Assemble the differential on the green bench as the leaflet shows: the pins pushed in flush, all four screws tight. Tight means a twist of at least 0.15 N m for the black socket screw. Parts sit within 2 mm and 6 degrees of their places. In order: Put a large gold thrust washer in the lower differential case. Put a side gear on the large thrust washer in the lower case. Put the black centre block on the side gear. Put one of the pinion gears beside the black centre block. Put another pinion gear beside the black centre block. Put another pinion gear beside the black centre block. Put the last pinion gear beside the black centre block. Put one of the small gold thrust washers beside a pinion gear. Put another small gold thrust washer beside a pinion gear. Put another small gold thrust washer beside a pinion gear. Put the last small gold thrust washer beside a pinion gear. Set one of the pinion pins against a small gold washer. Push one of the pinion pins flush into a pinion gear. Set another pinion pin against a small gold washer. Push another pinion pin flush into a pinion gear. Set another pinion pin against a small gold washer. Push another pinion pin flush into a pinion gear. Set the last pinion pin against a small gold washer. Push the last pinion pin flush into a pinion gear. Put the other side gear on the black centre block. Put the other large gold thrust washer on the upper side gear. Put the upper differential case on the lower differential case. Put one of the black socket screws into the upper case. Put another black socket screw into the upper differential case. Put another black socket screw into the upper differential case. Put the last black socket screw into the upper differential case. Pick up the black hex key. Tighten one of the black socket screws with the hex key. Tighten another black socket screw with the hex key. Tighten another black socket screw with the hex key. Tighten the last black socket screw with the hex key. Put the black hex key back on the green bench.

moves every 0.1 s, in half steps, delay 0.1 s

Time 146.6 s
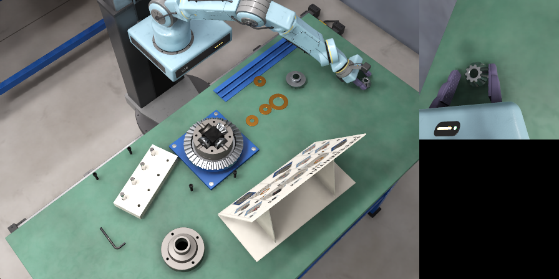C560 R623859504573560468460500408055e521779526

R500504500
R500504500
hold
R500502500
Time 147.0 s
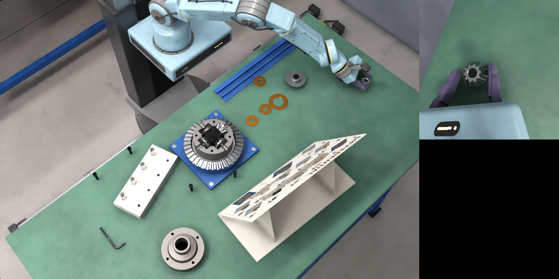C560 R623860504573560468460500408055e521780525

R500504500
R500504500
R498504498
hold
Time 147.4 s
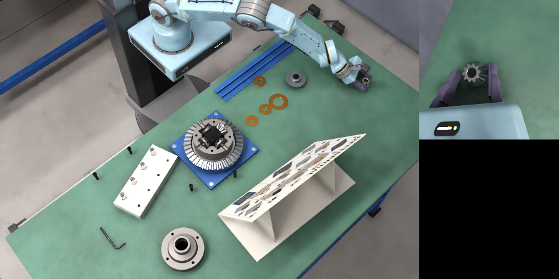C560 R623861504574560468460500408055e521780525

R500500500
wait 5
R498500500
R496500500
hold
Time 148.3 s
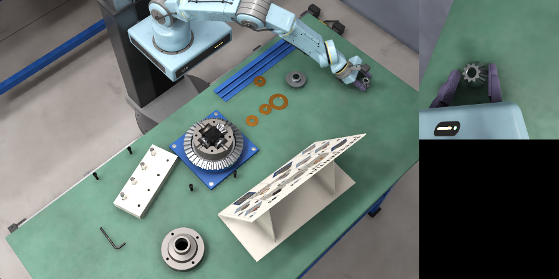C560 R622861504574560468460500408055e520780525

hold
hold
R500500500500500500493
hold
hold
